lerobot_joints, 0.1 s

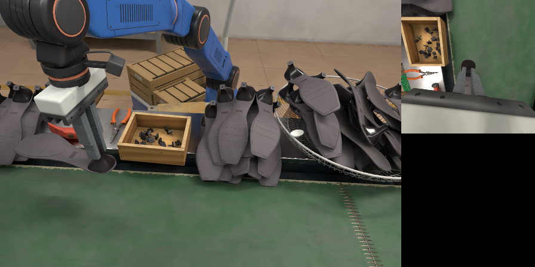R joints 65 42 33 2 105 -98, 645 -868 232, 2 2 -100, 55 -83 0, 14. Camera 1079 -984 633, -54 52 -66, 67 74 3
{"j1.pos": 65.4, "j2.pos": 42.5, "j3.pos": 32.7, "j4.pos": 1.8, "j5.pos": 105.0, "j6.pos": -98.4, "grip.pos": 11}

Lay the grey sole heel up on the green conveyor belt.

{"j1.pos": 65.3, "j2.pos": 43.8, "j3.pos": 35.5, "j4.pos": 1.7, "j5.pos": 101.1, "j6.pos": -105.0, "grip.pos": 0}
